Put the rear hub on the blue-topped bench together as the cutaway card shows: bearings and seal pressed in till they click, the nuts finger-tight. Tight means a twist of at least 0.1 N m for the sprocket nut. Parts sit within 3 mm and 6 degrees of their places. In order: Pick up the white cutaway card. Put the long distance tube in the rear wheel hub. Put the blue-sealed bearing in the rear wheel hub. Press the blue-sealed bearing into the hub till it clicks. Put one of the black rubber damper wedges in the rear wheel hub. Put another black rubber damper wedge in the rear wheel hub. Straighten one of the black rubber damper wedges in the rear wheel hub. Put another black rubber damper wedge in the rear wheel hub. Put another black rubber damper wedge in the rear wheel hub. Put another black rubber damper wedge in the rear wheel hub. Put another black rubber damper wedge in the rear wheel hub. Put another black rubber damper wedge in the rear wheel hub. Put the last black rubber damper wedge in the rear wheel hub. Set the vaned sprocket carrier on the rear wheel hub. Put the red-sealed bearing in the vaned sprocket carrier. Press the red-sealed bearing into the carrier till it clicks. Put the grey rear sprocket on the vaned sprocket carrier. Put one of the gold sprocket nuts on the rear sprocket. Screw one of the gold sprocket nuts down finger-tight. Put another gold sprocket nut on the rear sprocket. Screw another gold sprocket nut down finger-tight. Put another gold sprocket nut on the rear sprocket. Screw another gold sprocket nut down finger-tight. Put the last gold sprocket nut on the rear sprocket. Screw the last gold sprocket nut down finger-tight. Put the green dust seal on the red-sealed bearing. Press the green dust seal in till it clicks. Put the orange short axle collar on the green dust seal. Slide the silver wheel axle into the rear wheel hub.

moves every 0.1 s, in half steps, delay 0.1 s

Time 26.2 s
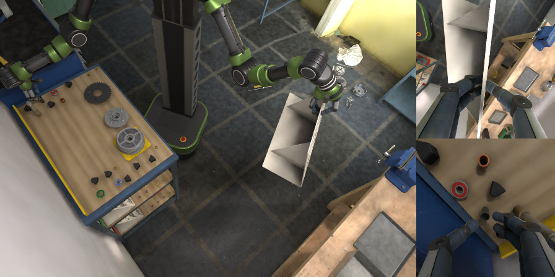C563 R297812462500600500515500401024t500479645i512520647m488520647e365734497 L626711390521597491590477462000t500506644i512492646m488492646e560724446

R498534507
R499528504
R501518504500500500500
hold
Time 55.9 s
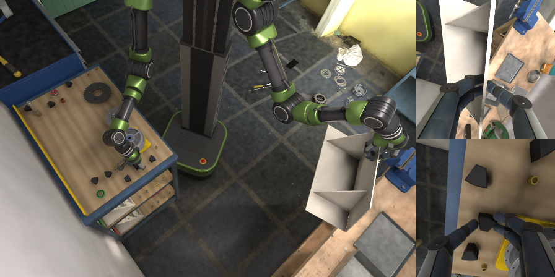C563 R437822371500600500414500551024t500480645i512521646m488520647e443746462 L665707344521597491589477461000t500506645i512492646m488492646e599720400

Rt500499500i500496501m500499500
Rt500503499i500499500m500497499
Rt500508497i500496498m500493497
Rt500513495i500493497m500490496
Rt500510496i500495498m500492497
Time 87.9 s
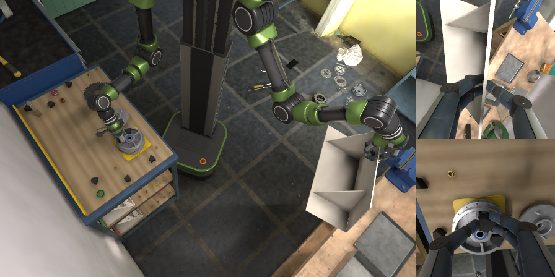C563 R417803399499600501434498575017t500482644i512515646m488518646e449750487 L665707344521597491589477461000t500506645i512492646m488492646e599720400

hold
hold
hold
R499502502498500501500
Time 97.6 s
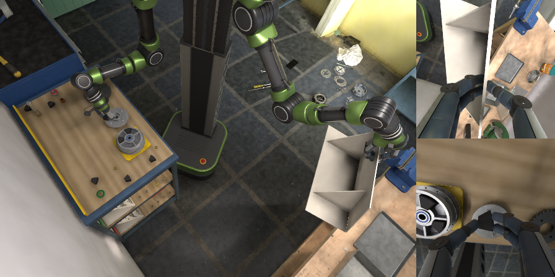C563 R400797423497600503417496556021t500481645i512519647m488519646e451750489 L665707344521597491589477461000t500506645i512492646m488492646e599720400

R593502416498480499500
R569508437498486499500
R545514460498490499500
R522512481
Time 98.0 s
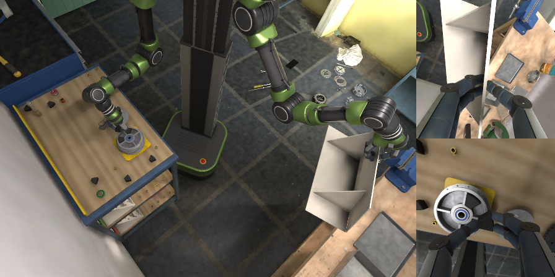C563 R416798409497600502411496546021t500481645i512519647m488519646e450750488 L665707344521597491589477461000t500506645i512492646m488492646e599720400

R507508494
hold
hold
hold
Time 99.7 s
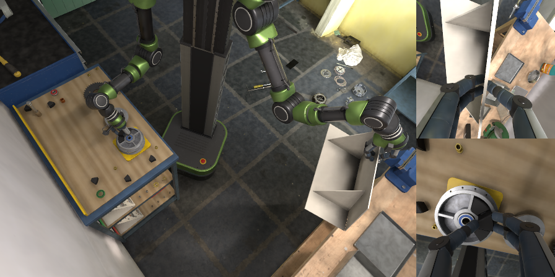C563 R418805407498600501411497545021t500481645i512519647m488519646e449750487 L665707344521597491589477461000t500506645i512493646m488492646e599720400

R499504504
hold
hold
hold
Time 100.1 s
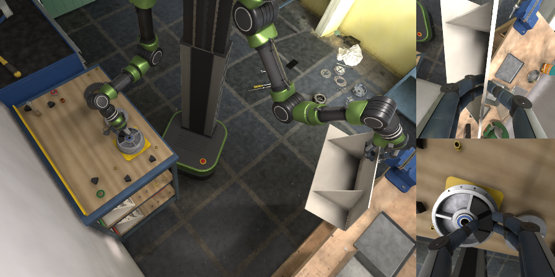C563 R418806407497600501411497545021t500481645i512519647m488519646e450750488 L665707344521597491589477461000t500506645i512493646m488492646e599720400

Rt500506498i500494498m500495498
Rt500499500i500499500m500499500
Rt500499500i500502500m500502500
Rt500498500i500503500m500503500
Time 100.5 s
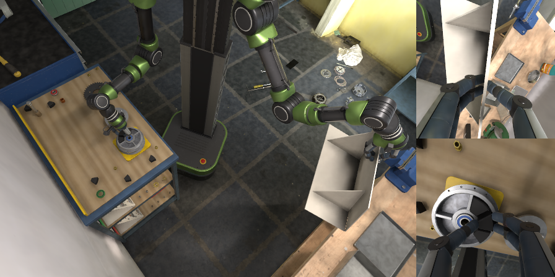C563 R418806407497600501411497545023t500479645i512519647m488520646e450750488 L665707344521597491589477461000t500506645i512493646m488492646e599720400

Rt500497500i500504500m500504500
Rt500494500i500506500m500505500
Rt500495500
hold
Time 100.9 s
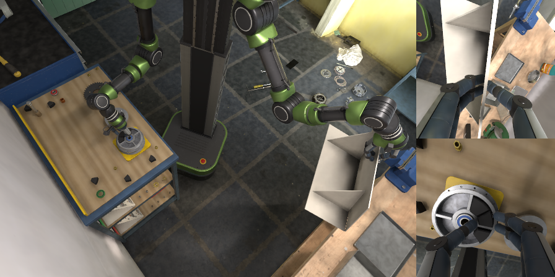C563 R418806407497600501411497545030t500476645i512523647m488524646e450750488 L665707344521597491589477461000t500506645i512493646m488492646e599720400

hold
hold
hold
hold
R491486507500494500500
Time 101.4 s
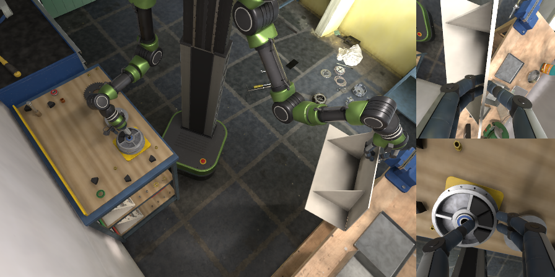C563 R418806407497600501411497545036t500473645i512526647m488526646e450750488 L665707344521597491589477461000t500506645i512493646m488492646e599720400

R480474512500486500500
R449476525499470502500
R420488539493454506500
R396498552485446519500
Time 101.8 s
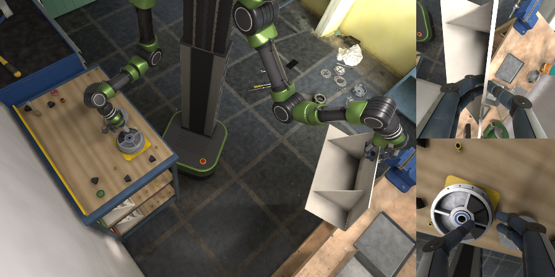C563 R415803409497600501407497538036t500473645i512526647m488526646e449750486 L665707344521597491589477461000t500506645i512493646m488492646e599720400

R390502558476446532500
R393504557476444542500
R403502552482440547500
R414502547494436545500
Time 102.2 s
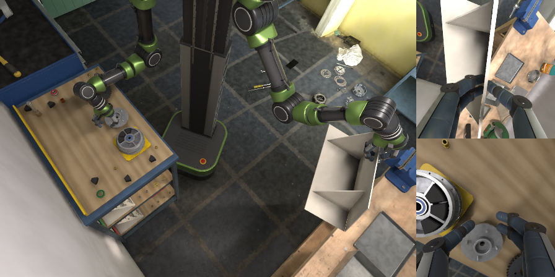C563 R396803417483598486402484507036t500473645i512526647m488526646e449750487 L665707344521597491589477461000t500506645i512493646m488492646e599720400

R421502543502434543500
R425502538511432539500
R427502535518430534500
R428502533525430528500
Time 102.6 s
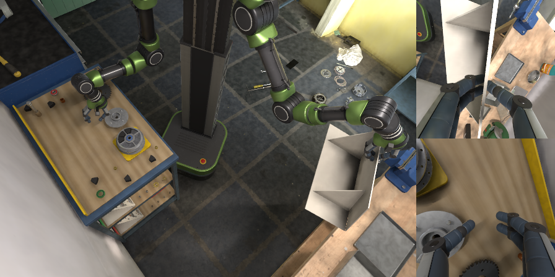C563 R379803425466590473416458464036t500473645i512526647m488526646e450750488 L665707344521597491589477461000t500506645i512493646m488492646e599720400

R428502533527430523500
R429500535532430516500
R427500535536430509500
R422500534539432499500
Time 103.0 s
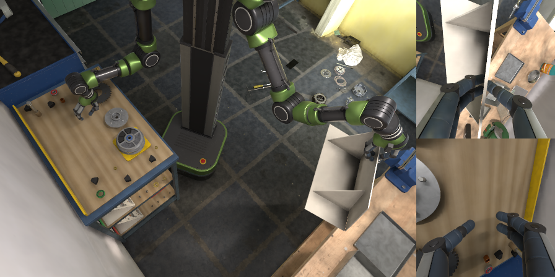C563 R368803430466590472442457431036t500473645i512526647m488526646e446749485 L665707344521597491589477461000t500506645i512493646m488492646e599720400

R418500533541434491500
R408500536542438480500
R403500540542442472500
R397500546537444471500
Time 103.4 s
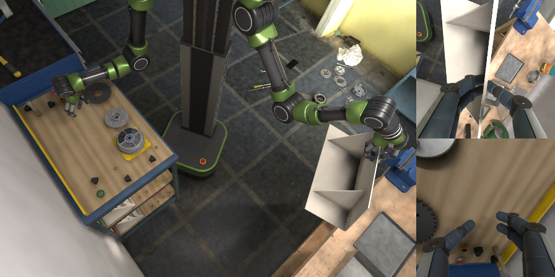C563 R353804437483597485478482404036t500473645i512527647m488526646e428746474 L665707344521597491589477461000t500506645i512493646m488492646e599720400

R395500548528440473500
R394500551518434484500
R392500551509426493500
R390500552504422501500
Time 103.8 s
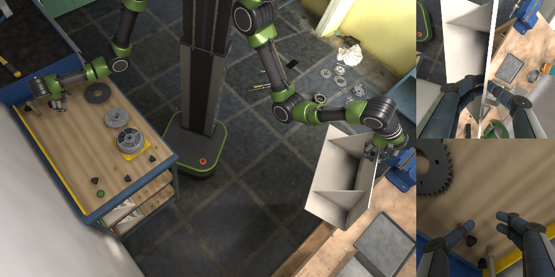C563 R335804446501600498514498401036t500473645i512527647m488526646e412740469 L665707344521597491589477461000t500506645i512493646m488492646e599720400

R390502552501422504500
R398516550501426504500
R412530541499434504500
R441544527499450502500
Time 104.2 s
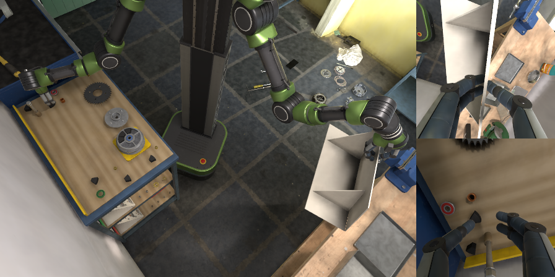C563 R316806455501600500557499418036t500473645i512527647m488526646e404736471 L665707344521597491589477461000t500506645i512493646m488492646e599720400

R468546513499466502500
R488532503499482502500
R498516501
hold
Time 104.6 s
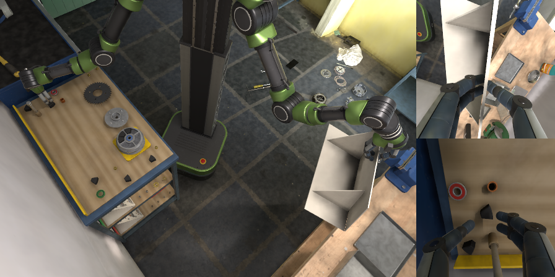C563 R310812457501600500572499431036t500473645i512527647m488526646e402735472 L665707344521597491589477461000t500506645i512493646m488492646e599720400

hold
hold
hold
hold
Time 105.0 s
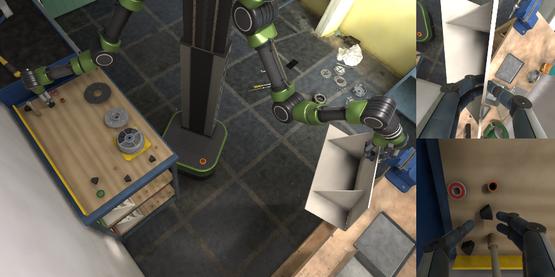C563 R310813457500600500573500431036t500473645i512527647m488526646e402735472 L665707344521597491589477461000t500506645i512493646m488492646e599720400

R501512502
R502524501
R502534501
R502536501501498502500
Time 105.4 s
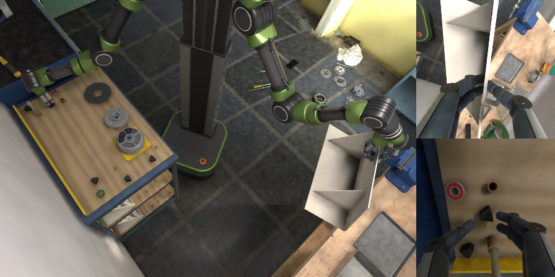C563 R311816457500600500573500431036t500473645i512527647m488526646e401734472 L665707344521597491589477461000t500506645i512493646m488492646e599720400

R501534502
R501530502
R501518502498500501500
R501508502
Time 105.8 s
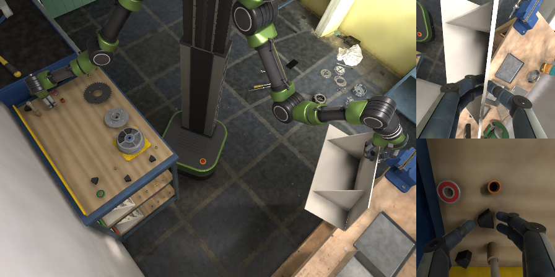C563 R311821457500600500573500432036t500473645i512527647m488526646e400734471 L665707344521597491589477461000t500506645i512493646m488492646e599720400

hold
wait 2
Rt500504500i500494499m500495500
Ri500494499
Ri500495500
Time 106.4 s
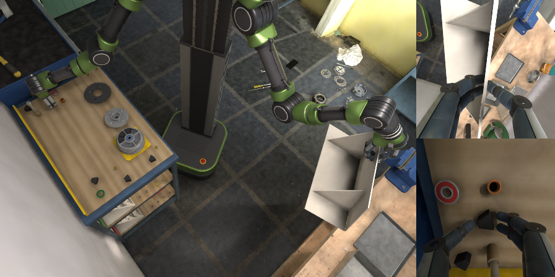C563 R311822457500600500573500432033t500474645i512524646m488524646e400733471 L665707344521597491589477461000t500506645i512493646m488492646e599720400

Rt500504500i500496500m500495500
Rt500504500i500496500m500496500
Ri500495500m500495500
Rt500499500m500501500
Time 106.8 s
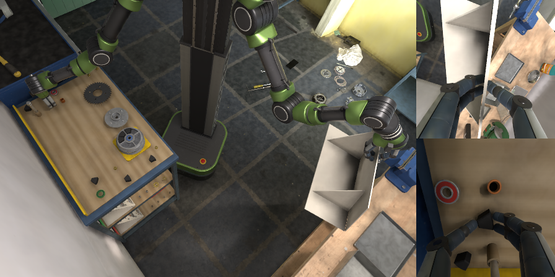C563 R311822457500600500573500432024t500478645i512519646m488520647e400733471 L665707344521597491589477461000t500506645i512493646m488492646e599720400

Rt500502499i500499499m500498499
Rt500508497i500496498m500494498
Rt500513496i500492497m500490497
hold
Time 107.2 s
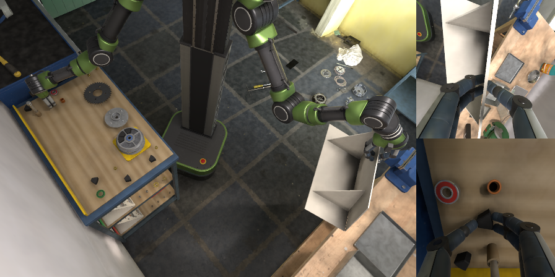C563 R311822457500600500573500432023t500479645i512519646m488519646e400733471 L665707344521597491589477461000t500506645i512493646m488492646e599720400

Ri500491497 Li500521488m500521489
Rm500490497
hold
hold
R499482502500498500500
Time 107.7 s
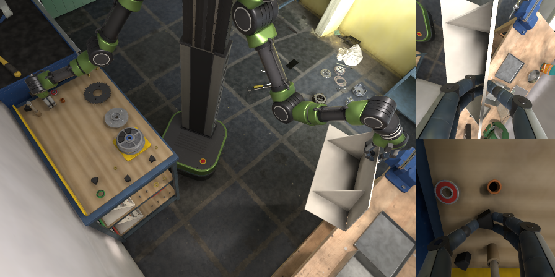C563 R311822457500600500573500432021t500480644i512518646m488519646e400733471 L665707344521597491589477461000t500506645i512493646m488492646e599720400

R501460502500496500500
R506428500500486500500
R520406497500474500500
R548398485499462498500
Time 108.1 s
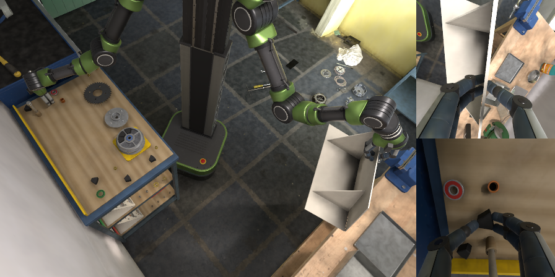C563 R311814456499600500576500435021t500480644i512518646m488519646e403736472 L665707344521597491589477461000t500506645i512493646m488492646e599720400

R578406474499454498500
R608434463499450498500
R627462456499448498500
R636484451499446498500
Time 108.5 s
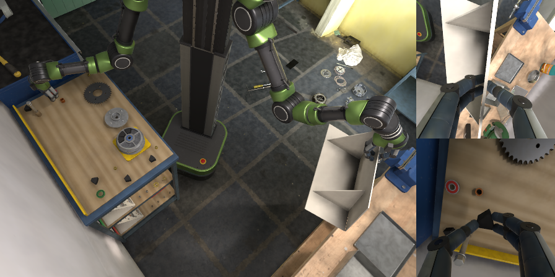C563 R328798450500600500593500462021t500480644i512518646m488519646e424745477 L665707344521597491589477461000t500506645i512493646m488492646e599720400

R638496451499444498500
R638502451499444498500
R638502451499442496500
R638502451499442496500
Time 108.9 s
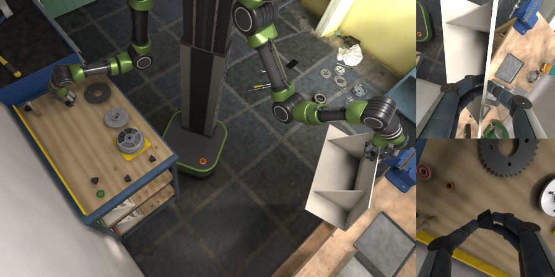C563 R350797442500600500600500491021t500480644i512518646m488519646e440749482 L665707344521597491589477461000t500506645i512493646m488492646e599720400

R638502451499442496500
R638502453499442498500
R638502451499442498500
R638502451499442496500
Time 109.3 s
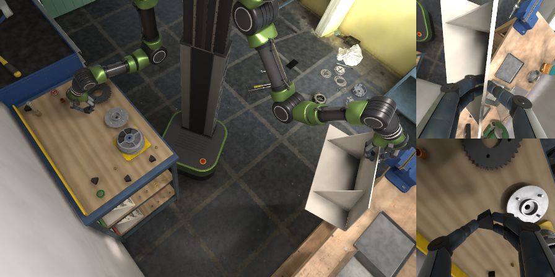C563 R374797433501600501596499526021t500480644i512518646m488519646e455749492 L665707344521597491589477461000t500506645i512493646m488492646e599720400

R638502451499442496500
R636502451499444496500
R636504451499446496500
R638504451499448496500
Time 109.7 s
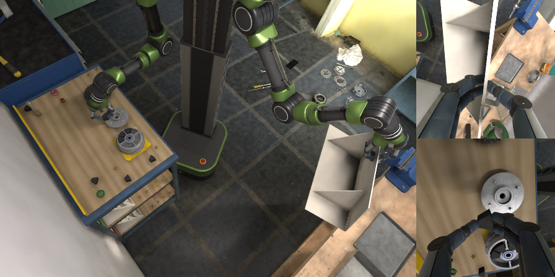C563 R399797424501600502582498558021t500480644i512518646m488519646e461748503 L665707344521597491589477461000t500506645i512493646m488492646e599720400

R638502451499450496500
R626502454499454496500
R612504462499460496500
R582510473499472496500
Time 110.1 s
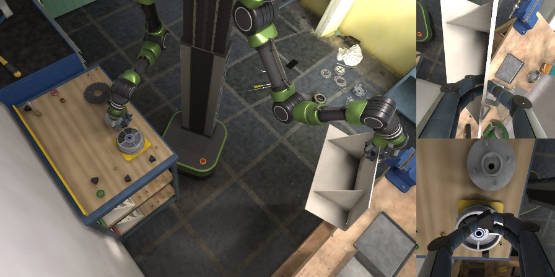C563 R424797414501600502559498581021t500480644i512518646m488519646e456747511 L665707344521597491589477461000t500506645i512493646m488492646e599720400

R553516483499482498500
R527514492499490498500
hold
hold
